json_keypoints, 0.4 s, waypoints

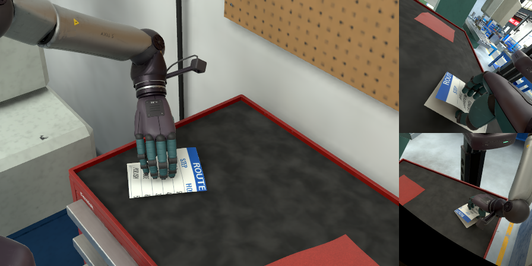R 490 -217 19, -17 -8 -98, -94 -28 18, 39, tips 15 21 124, 21 75 126, 4 76 125, -13 76 122, -28 78 109. Camera -317 -375 720, 79 9 -60, 13 -99 1
{"arm": {"points": [510.0, -206.9, 137.1, 518.0, -208.8, 13.8, 462.2, -225.2, 24.7], "thumb": [15.2, 21.3, 123.8], "index": [20.6, 75.1, 125.5], "middle": [3.7, 75.8, 125.2], "ring": [-12.6, 76.2, 121.6], "little": [-27.9, 78.1, 109.4]}}

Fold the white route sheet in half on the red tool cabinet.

{"arm": {"points": [499.5, -209.1, 134.6, 520.6, -207.3, 11.9, 457.2, -225.8, 18.7], "thumb": [15.3, 14.2, 124.9], "index": [20.6, 75.4, 125.5], "middle": [3.8, 76.0, 125.2], "ring": [-12.6, 76.3, 121.6], "little": [-27.9, 78.3, 109.4]}}
